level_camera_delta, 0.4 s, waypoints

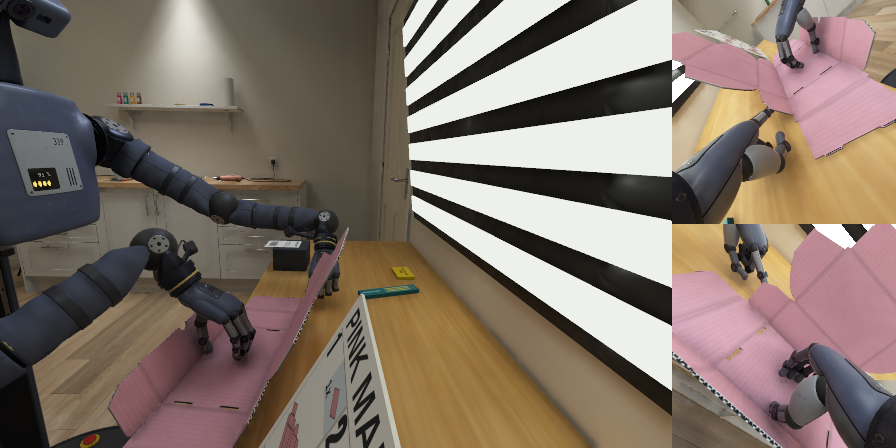R -205 359 529, 0 100 -3, 100 0 5, 40, tips 14 19 124, 20 71 124, 4 76 125, -12 77 122, -27 79 109. L -41 373 743, 0 100 -7, 2 7 100, 1, tips 32 -77 95, 35 -146 93, 5 -40 64, -10 -38 59, -22 -38 57. Base. Camera 376, 0 22 98, 100 -2 0

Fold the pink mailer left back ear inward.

R498514498499500502503t501500500i500504501m500500500r500500500l500500500 L502501506503499500499t500500501i491499500m500500501r499501500l500500500 B500500500
